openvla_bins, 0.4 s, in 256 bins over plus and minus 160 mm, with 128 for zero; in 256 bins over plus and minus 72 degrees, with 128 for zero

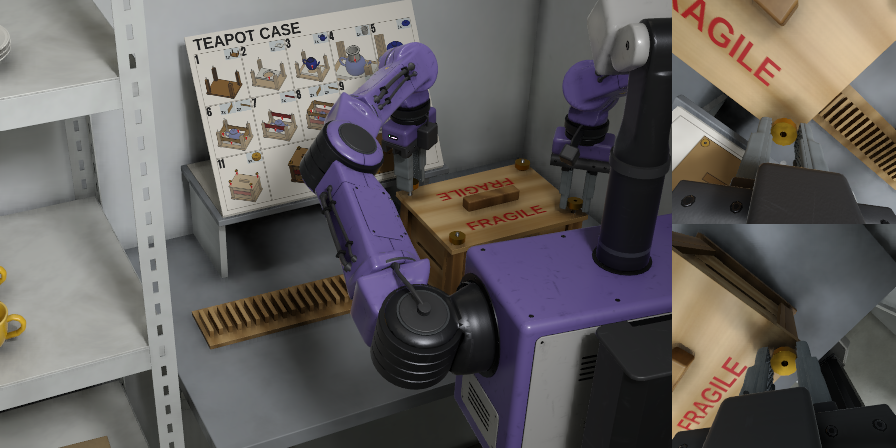R 398 -39 1823, -1 84 55, 96 16 -23, 26. L 127 -78 1861, 6 80 59, -59 51 -63, 26. Base. Camera 1133, 1 -84 -54

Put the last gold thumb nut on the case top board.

128 132 130 128 128 128 1 129 133 132 124 125 132 1 128 128 128
